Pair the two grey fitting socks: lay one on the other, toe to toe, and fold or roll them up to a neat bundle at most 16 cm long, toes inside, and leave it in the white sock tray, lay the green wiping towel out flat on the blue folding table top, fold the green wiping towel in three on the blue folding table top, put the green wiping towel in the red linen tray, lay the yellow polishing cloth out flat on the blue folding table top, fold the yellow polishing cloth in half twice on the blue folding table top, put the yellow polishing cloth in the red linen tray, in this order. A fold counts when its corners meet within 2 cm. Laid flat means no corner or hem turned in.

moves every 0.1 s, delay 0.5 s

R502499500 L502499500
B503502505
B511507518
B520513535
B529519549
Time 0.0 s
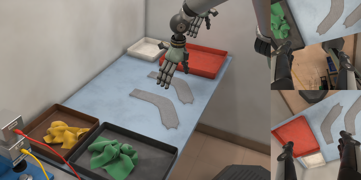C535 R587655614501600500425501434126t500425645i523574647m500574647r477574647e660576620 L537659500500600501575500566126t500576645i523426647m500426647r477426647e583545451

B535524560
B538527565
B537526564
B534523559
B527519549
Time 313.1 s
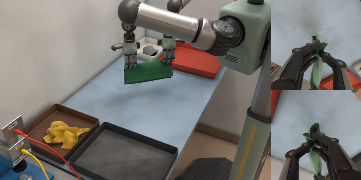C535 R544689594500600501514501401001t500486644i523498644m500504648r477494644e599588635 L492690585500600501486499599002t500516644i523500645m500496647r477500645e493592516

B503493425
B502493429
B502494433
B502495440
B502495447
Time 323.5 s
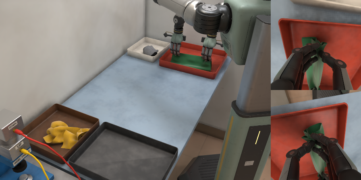C535 R613717648492599490443487419000t500488643i523495644m500505648r477495644e682608644 L565718672498600498548502587002t500515644i523501645m500496648r477501646e532608619

R498490493495505505500 L496489493497500502500
R498490492494504504500 L498489493497500502500
R498489493494504504500r500497498 L498488493497500502500
R498490493496504504500 L497488493497500501500
R498490493497503503500 L497489493498500501500
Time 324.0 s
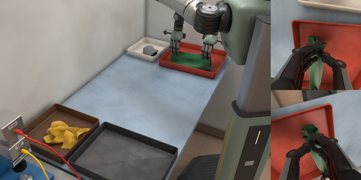C535 R610711644482596481437474427000t500488643i523495643m500505648r477495645e690609645 L562712668495600493548509587002t500515644i523501645m500496648r477501646e531605619

R498491492 L497488493
R498491493 L498488494
R498492494 L499490495
R499494495 L499493497
R500496497 L500495498
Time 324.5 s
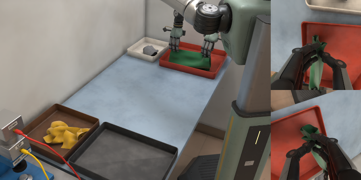C535 R609706641475593475434464434000t500488643i523495643m500505648r477496645e695610645 L561707665493599488548514587002t500515644i523501645m500496648r477501646e531601618

hold
hold
hold
hold
hold
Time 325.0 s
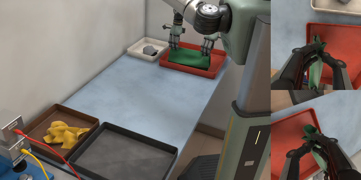C535 R607703638474593474434464434000t500488643i523495643m500505648r477496644e695609645 L560703663492599488548514587002t500515644i523501645m500496648r477501646e529599616

hold
hold
hold
hold
hold
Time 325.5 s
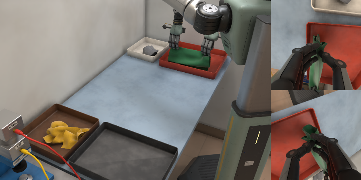C535 R607703638474593474434464434000t500488643i523495643m500505648r477496644e695609645 L560703663492599488548514587002t500515644i523501645m500496648r477501646e529599616

hold
hold
hold
hold
hold
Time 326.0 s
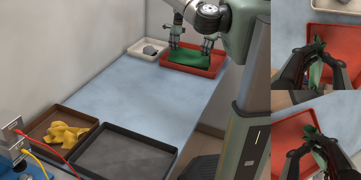C535 R607703638474593474434464434000t500488643i523495643m500505648r477496644e695609645 L560703663492599488548514587002t500515644i523501645m500496648r477501646e529599616

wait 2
R501496499500499500500 L500496498499500500500
R500492498501497499500t500508497m500488495r500498499 L500492497498500501500t500488495i500503499m500510496
R498488496502494498500 L500487495497500502500r500504498
R496487494502493498500t500507497i500501500m500489495e486485498 L499484493496500502500t500489496e511487503
R495486493502492498500 L498484492496499502500m500509496e513482503
R496487490502491498500 L497485491496499502500
R495489488502494499500 L496488489496500502500t500490496
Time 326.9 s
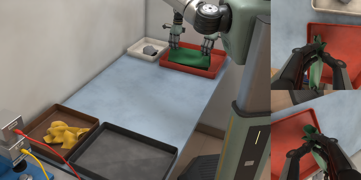C535 R607701638475593474436464432000t500488643i523495643m500505648r477496644e694607645 L560701662492599487548516586002t500515644i523501645m500496648r477501646e530598616

R494492486501497499500 L495492487
R494493486 L494494486
R493494485 L493495485
R493495485 L494496484
R494497485 L494498484
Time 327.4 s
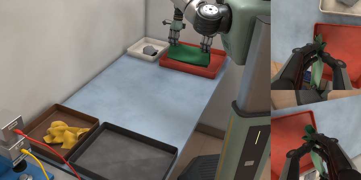C535 R604695634482595475445469423000t500488643i523496644m500505648r477495644e687600644 L558694658488597480547524585002t500515645i523501645m500496648r477501646e533591616

R493500484 L493500484
R493502484t500506497 L493502485
R493504485 L493504485i500502499
R494506486 L494505486
R495509487i500500501 L495507487
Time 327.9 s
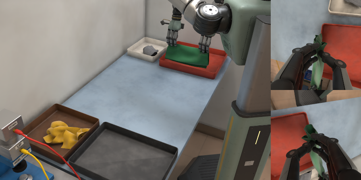C535 R600692627483595475445470422000t500488643i523496644m500505648r477495644e684599644 L554692650488597479547524585002t500515645i523501645m500496648r477501646e526589611

R496511489 L495510489
R498514491r500500501 L497513491
R499515493 L498515494
R500515496r500500499 L500516496
R500515497 L500515497
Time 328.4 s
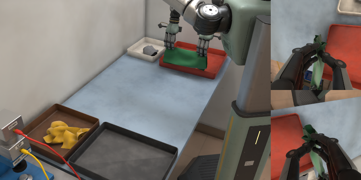C535 R596696619483595475445470422000t500488643i523496644m500505648r477495644e679602643 L549695643488597479547524585002t500515645i523500645m500496648r477501646e520591606

R501512498 L500512498e503505504
R501509498r500500501e498503500 L501508499
Rr500500501 L502503499
hold
hold
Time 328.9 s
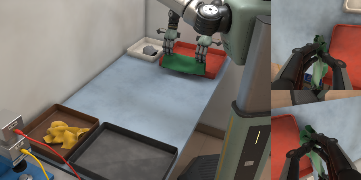C535 R595705617483595475445470422000t500488643i523496644m500505648r477495644e676608643 L548704640488597479547525585002t500515645i523500645m500496648r477501646e518595607

L501499499
R501500499
hold
hold
R502500499t500506498
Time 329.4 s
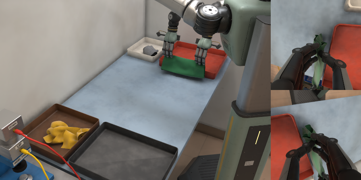C535 R595706616483595475445470422000t500488643i523496644m500505648r477495645e675609643 L548706640488597479547524585002t500515645i523500645m500496648r477501646e519596607

hold
hold
hold
hold
R501500500 L502499500
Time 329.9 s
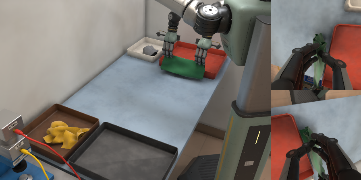C535 R595707616483595475445470422000t500488643i523496645m500505648r477495645e675609643 L548706640488597479547524585002t500515645i523500645m500496648r477501646e519596607

R502500501 L503500501
R503501502 L504501502
R503502503 L504502503
R503502503 L504502503
R503502503 L504502503
R503502503 L504501503
R503502503 L503501503
R503502503 L503502503
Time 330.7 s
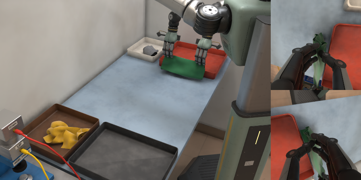C535 R595707617483595475445470422000t500488643i523496645m500505648r477495645e676609643 L549706641488597479547524585002t500515645i523500645m500496648r477501646e520597608

R503501504 L504502504
R503501504 L504501504
R503501503 L503501504
R503502503 L503501503
R503501503 L503501503
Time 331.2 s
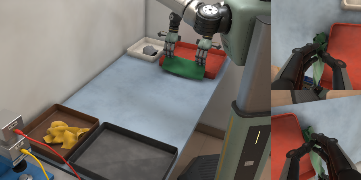C535 R596709619483595475445470422000t500488643i523496645m500505648r477495645e677610644 L550708644488597479547524585002t500515645i523500645m500496648r477501646e522598610

R504501503501499501500 L504501504
R504501503 L504500504
R504501504500500500500 L504500504
R503501504 L503500504
R503501504 L503500504
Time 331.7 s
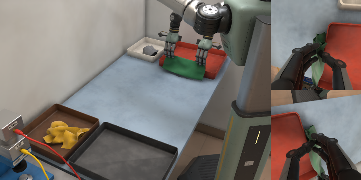C535 R597710622483595475445470422000t500488643i523496645m500505648r477495645e678611644 L552709646488597479547524585002t500515645i523500645m500496648r477501646e524599612

R503500504 L504500504
R504500504 L504500504
R504500504 L504500503
R504500504 L504500503
R504500504 L505500504
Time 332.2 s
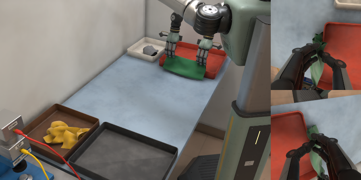C535 R599711624483595475446470422000t500488643i523496645m500505648r477495645e679611644 L553710649488597479547524585002t500515645i523500645m500496648r477501646e526600614

R503500504 L504500504
R503500504 L504500504
R504500504 L504500504
R504500504 L503500504
R504501504 L503500504
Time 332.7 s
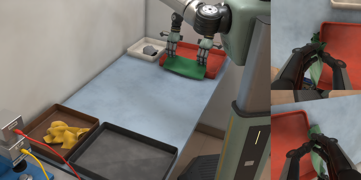C535 R600712627483595475446470422000t500488643i523496645m500505648r477495645e681611644 L555711651488597479547524585002t500515645i523500645m500496648r477501646e529600616

R504501504 L503501504
R504501504 L504501504
R504501504 L504500503
R504501504 L504500503
R504501504 L503501503
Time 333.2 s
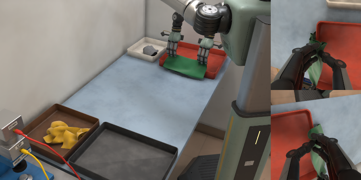C535 R602712629483595475446470422000t500488643i523496645m500505648r477495645e682611645 L556711654488597479547524585002t500515645i523500645m500496648r477501646e531601618

R503501503 L503501503
R503501503 L503501504
R503502503 L503501504
R504502503 L503502503
R504502503 L503502503
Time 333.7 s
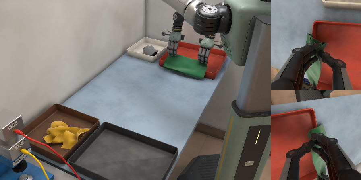C535 R603713632483595475446470422000t500488643i523496645m500505648r477495645e683611645 L558712657488597479547524585002t500515645i523500645m500496648r477501646e534602619

R504502504 L503502503
R503502504 L503502503
R503502503 L503502503
R503502503 L503502503
R503503503 L503502503
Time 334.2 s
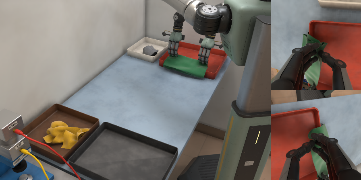C535 R605714634483595475446470422000t500488643i523496645m500505648r477495645e684612645 L559714659488597479547524585002t500515645i523500645m500496648r477501646e536604621

R503503503 L503502503
R503502503 L503502503
R503502504 L503502503
R503503503 L503503503
R503503503 L503503503
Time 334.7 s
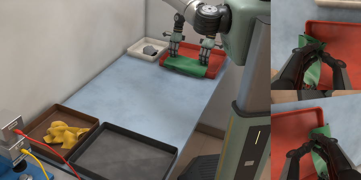C535 R606716637483595475446470422000t500488643i523496645m500505648r477495645e685613645 L560715661488597479547524585002t500515645i523500645m500496648r477501646e539605622

R503502503 L503502503
R503502503 L503502503
R502503502 L503502503
R502503502 L503502503
R503503502 L502502502
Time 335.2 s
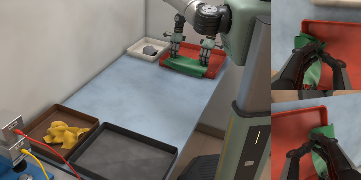C535 R607718639483595475446470422000t500488643i523496645m500505648r477495644e685614645 L561717664488597479547524585002t500515645i523500645m500496648r477501646e541607624

R503503502 L502502501
R502502501 L501501500
R501500500 L501500499
hold
hold
